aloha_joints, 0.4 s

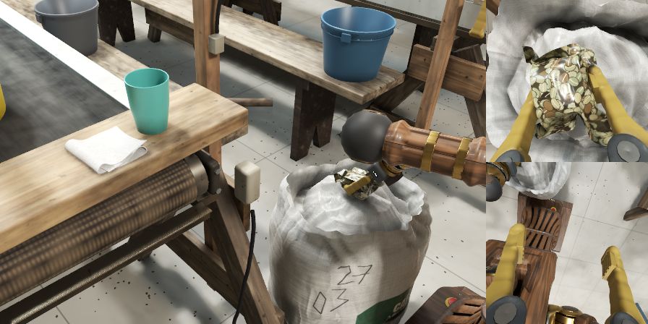R joints 131 36 87 101 126 103 -111, 375 -145 957, 0 0 -100, 0 -100 0, 100. L joints 90 22 59 110 40 70 112, 489 91 565, 58 5 -82, 9 -100 0, 52. Torso joints 137. Camera -31 983 1344, 59 -55 -59, -68 -74 1
[1.573, 0.390, 1.032, 1.913, 0.698, 1.220, 1.949, 0.52, 2.290, 0.623, 1.511, 1.767, 2.207, 1.797, -1.940, 1.00, 0.137]

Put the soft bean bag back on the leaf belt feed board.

[1.618, 0.419, 1.044, 1.963, 0.735, 1.237, 1.935, 0.43, 2.291, 0.623, 1.512, 1.768, 2.207, 1.797, -1.939, 1.00, 0.137]
